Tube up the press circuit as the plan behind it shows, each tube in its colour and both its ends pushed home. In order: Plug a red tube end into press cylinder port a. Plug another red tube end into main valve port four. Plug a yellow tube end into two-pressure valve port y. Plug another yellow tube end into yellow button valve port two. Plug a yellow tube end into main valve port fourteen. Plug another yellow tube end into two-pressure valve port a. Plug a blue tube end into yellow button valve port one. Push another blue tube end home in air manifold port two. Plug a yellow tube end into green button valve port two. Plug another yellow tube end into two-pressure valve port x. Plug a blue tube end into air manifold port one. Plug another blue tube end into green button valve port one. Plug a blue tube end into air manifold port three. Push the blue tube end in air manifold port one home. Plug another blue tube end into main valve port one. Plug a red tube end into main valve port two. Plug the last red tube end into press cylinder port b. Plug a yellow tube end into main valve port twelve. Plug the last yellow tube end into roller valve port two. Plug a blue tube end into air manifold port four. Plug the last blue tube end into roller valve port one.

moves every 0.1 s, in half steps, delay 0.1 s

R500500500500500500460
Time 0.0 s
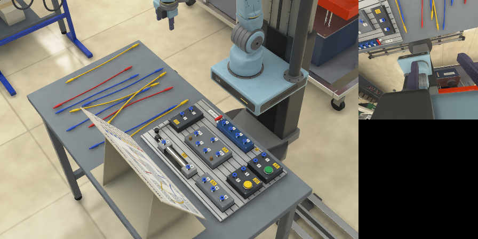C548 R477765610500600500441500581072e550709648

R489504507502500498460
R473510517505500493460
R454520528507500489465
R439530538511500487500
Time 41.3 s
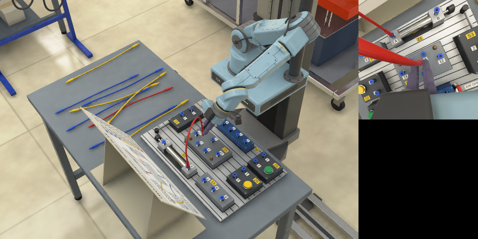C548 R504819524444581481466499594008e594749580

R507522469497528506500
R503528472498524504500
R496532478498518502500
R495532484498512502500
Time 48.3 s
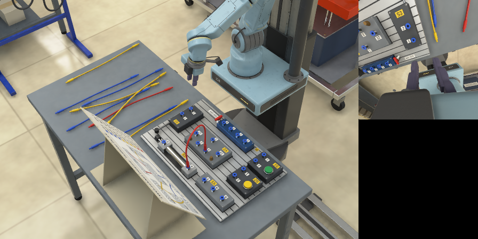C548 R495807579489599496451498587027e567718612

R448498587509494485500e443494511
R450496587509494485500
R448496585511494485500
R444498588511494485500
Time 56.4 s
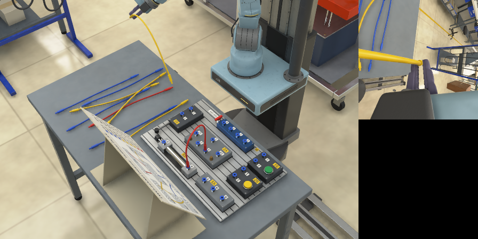C548 R437776648423564498439429535008e550709658

R515494468475486512500
R517496470475486512500
R517496470473486513500
R517498466473486511500
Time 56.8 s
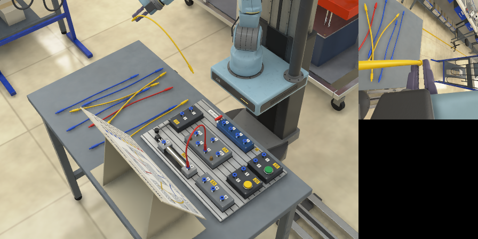C548 R441775641419553476442431544008e553711671

R520498460474488504500
R520496454474494498500
R519498448477500488500
R517502446484506477500
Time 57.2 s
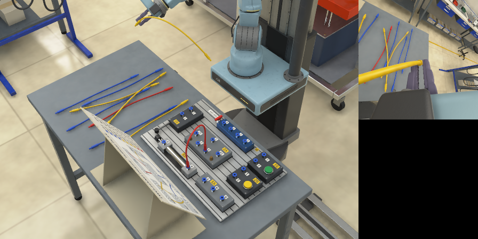C548 R445774632420547463440439552008e554712677

R514504453489510473500
R512506455491512473500
R512508457494512474500
R511508463494510476500
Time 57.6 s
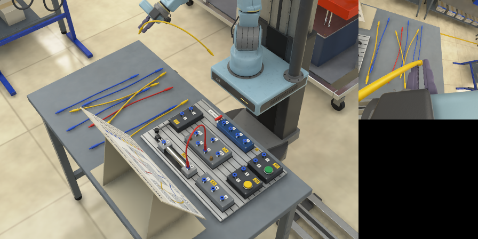C548 R448775622427559464434457562008e552711673

R509506471494506480500
R506502479497504486500
R503502490
R502500498500502498500
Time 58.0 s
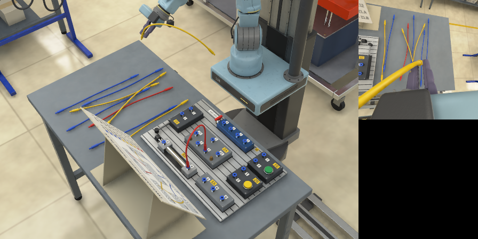C548 R450776616434566466433467566008e550711670

R500500502
hold
hold
hold
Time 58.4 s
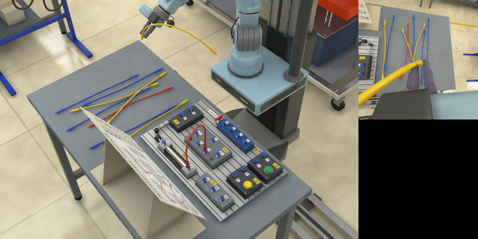C548 R450777616434567466433467567008e550711669

hold
hold
hold
hold
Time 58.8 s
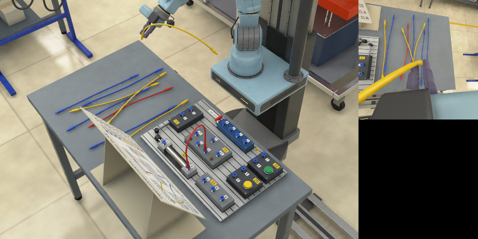C548 R450776616434567466433467567008e550711669

hold
hold
hold
hold
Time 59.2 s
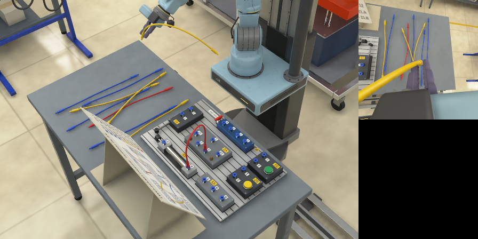C548 R450776616434567466433467567008e550711669

hold
hold
hold
hold
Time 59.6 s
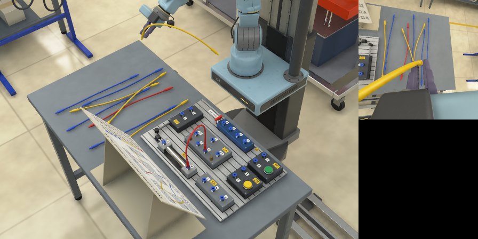C548 R450776616434567466433467567008e550711669

hold
hold
hold
hold
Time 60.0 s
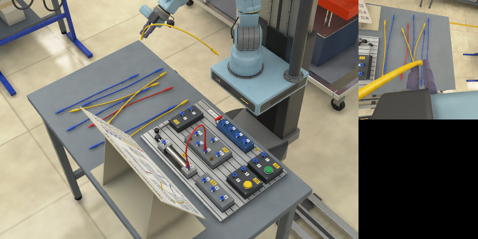C548 R450776616434567466433467567008e550711669

hold
hold
hold
hold
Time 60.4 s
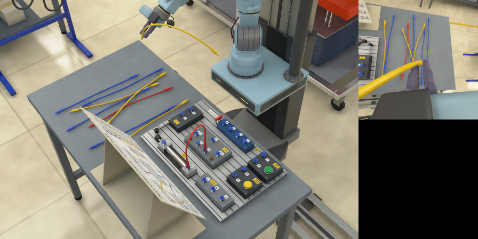C548 R450776616434567466433467567008e550711669

hold
hold
hold
hold
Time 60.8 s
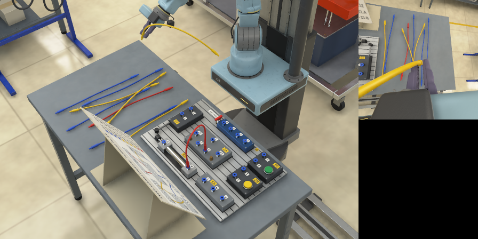C548 R450776616434567466433467567008e550711669

hold
hold
hold
hold
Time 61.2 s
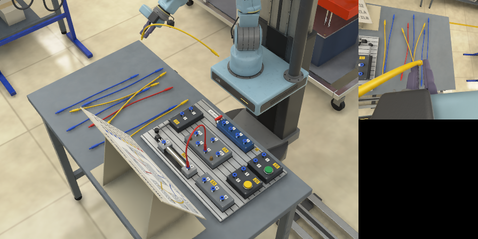C548 R450776616434567466433467567008e550711669

hold
hold
hold
hold
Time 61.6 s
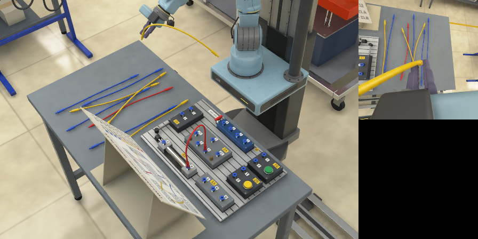C548 R450776616434567466433467567008e550711669

hold
hold
hold
hold
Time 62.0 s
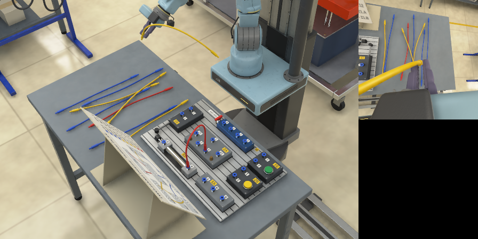C548 R450776616434567466433467567008e550711669

hold
B500503500
B500511500
B500522500
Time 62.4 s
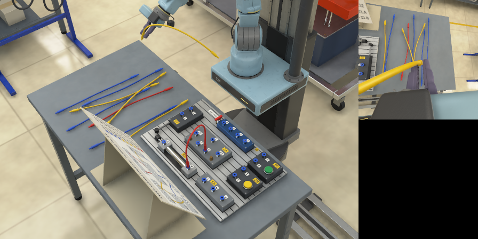C548 R450777615434567466433467567008e550711669

B500535500
B500545499
B500552499
B500558499
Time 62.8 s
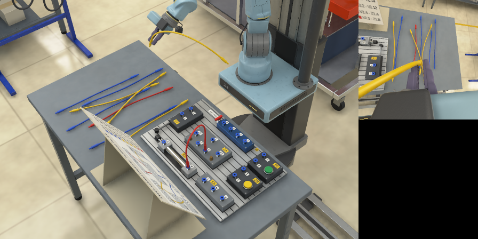C548 R461777600434567466433467567008e562711653

B500561500
B499562500
B499559499
B500555499
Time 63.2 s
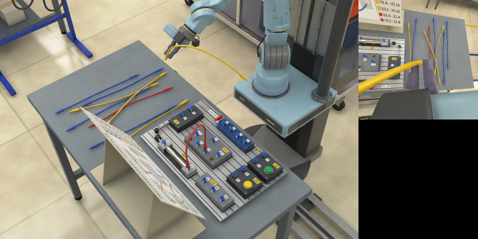C548 R476776581434567466433467567008e574711636

B500548500
B500540500
B500530499
B500519499
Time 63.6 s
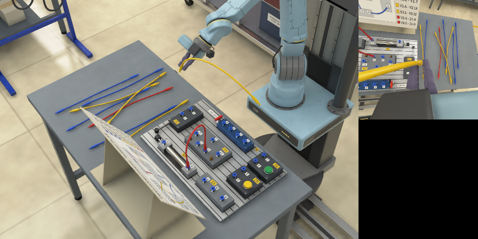C548 R487776564433567466433467567008e587711618

hold
hold
hold
hold
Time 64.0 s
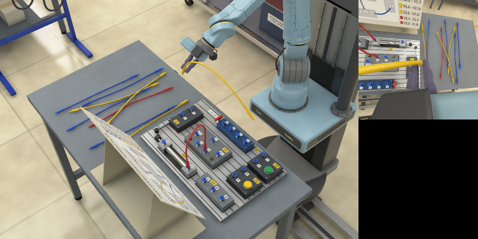C548 R489776563434567466433467567008e590711615

hold
hold
hold
hold
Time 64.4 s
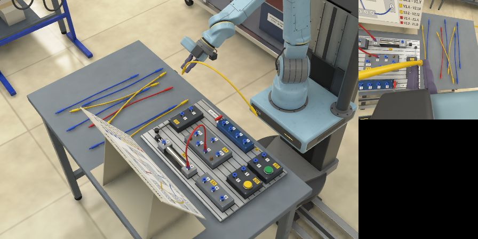C548 R489776562433567466433467567008e590711615

hold
hold
hold
hold
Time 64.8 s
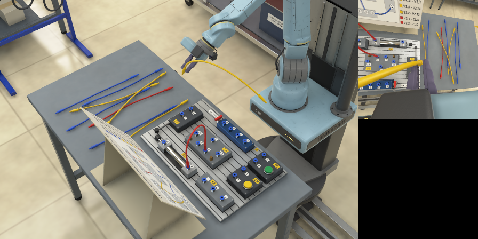C548 R489776562433567466433467567008e590711615

hold
hold
hold
hold
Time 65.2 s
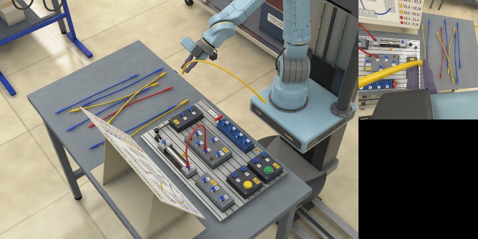C548 R489776562433567466433467567008e590711615

hold
hold
hold
hold
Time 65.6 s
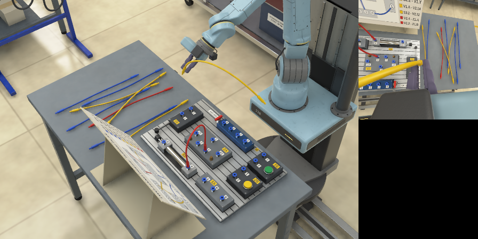C548 R489776562433567466433467567008e590711615

hold
hold
hold
hold
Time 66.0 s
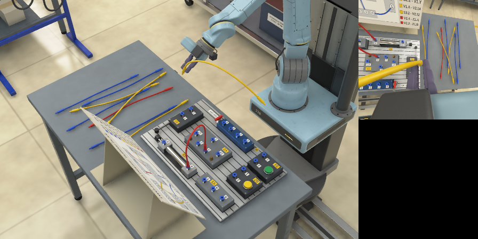C548 R489776562433567466433467567008e590711615

hold
hold
hold
hold
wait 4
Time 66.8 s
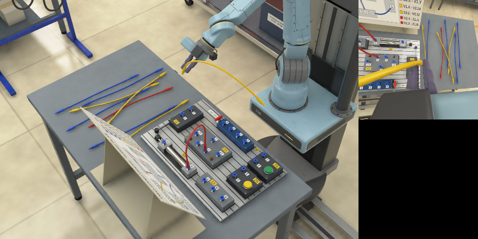C548 R489776562433567466433467567008e590711615

hold
hold
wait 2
R508498481
R518498460500502498500
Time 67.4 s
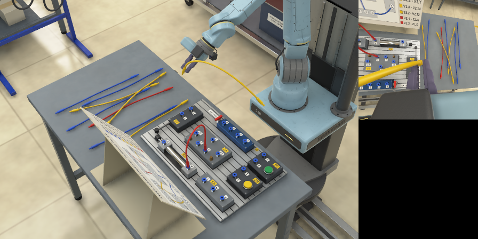C548 R489776562433567466433467567008e590711615

R529500441502504498500
R534500431502506496500
R535502420502506496500
R532502417502504496500
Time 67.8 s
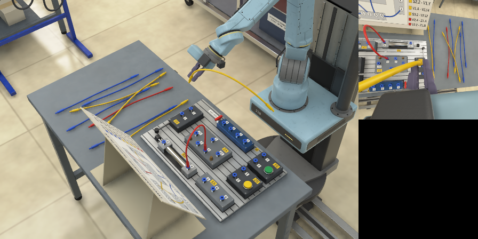C548 R496776548434569470435468569008e593709605

R534500412502504496500
R534500410502506496500
R528500415502506496500
R524500415500504496500
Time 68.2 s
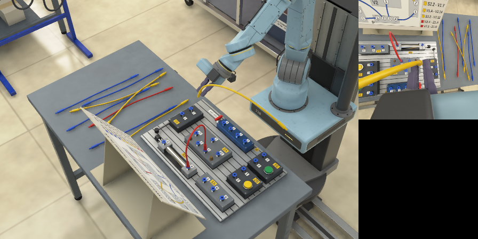C548 R503776527435571474437469571008e591709593

R524500413500506496500
R524502415498506496500
R522508412496506496500
R516514414496506496500e492514430
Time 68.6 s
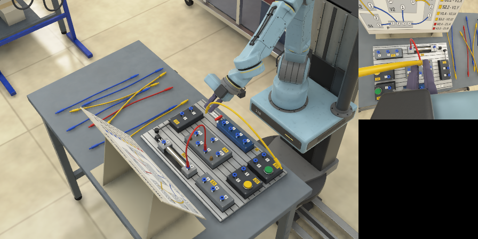C548 R508777510436573475439471574008e589710584

R512520416496506496500
R512526416493504495500
R507534423491506495500
R503544425489506495500e495526426
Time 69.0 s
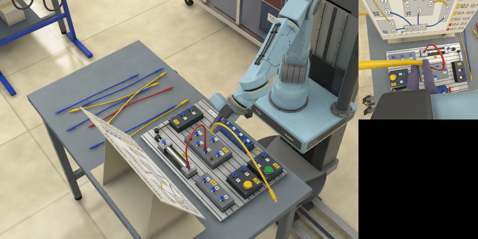C548 R511782492437574475442476578008e587714569

R496560440489506493500
R489572463489506491500
R482578484489504491500
R480582496489502493500
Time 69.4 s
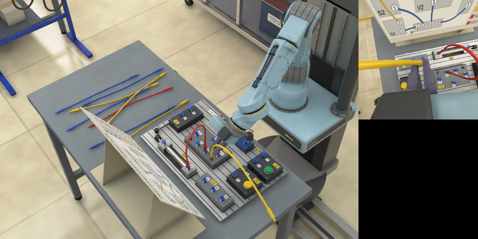C548 R509796480440575473445486582008e584720554

R478586504489502493500
R483588508491502493500
R485584509491500493500
R485574509491500495500
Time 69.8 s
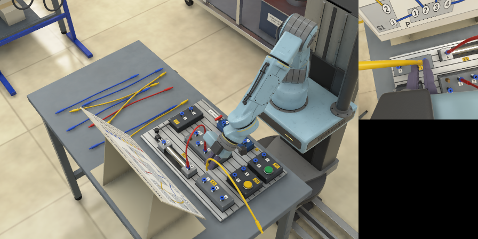C548 R505815481444576468445495584008e580726544

R489558511495502494500
R495540507498500496500
R496520504
R500508500
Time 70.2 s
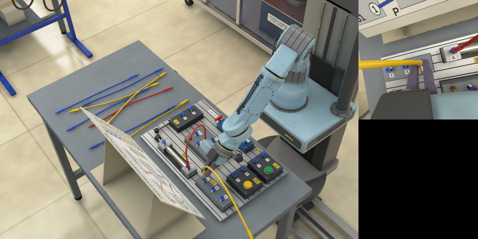C548 R503827483446577465445500584008e578732537

hold
hold
hold
hold
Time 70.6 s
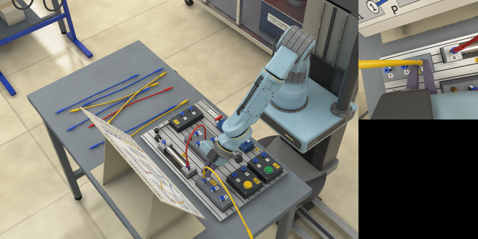C548 R503827483446577465445500584008e578732537

hold
hold
hold
hold
